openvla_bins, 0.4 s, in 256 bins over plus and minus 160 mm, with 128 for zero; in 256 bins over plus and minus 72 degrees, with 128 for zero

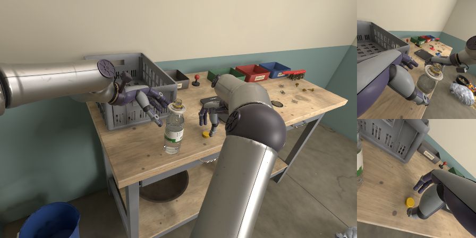R 117 35 819, -11 80 59, -35 -59 73, 55, tips 17 15 137, 26 87 138, 6 87 138, -11 30 88. L -54 -22 664, 70 63 33, -13 57 -81, 97, tips 17 5 137, 28 -107 139, 6 -112 138, -17 -109 134. Camera 535, 11 -80 -58

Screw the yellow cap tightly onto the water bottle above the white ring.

126 140 137 128 128 128 111 128 129 128 128 128 128 128 127 128 128 128 128 151 146 137 128 128 128 220 128 129 127 128 129 127 128 129 128 127 129 128
